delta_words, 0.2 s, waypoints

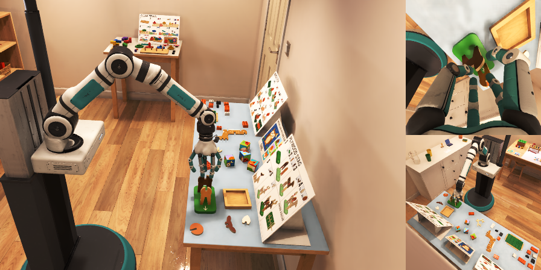R 57 915 1191, 4 98 -21, 6 -21 -98, 33, tips 0 -13 146, 49 -16 147, 22 31 156, -13 18 155, -49 -16 147. Base. Camera 1048, 3 52 85, 100 -5 0

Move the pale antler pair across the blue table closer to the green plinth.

R up 18 tipaway 0 open 4t500500500i500500500m504506499r496505501l500500500 B500500500
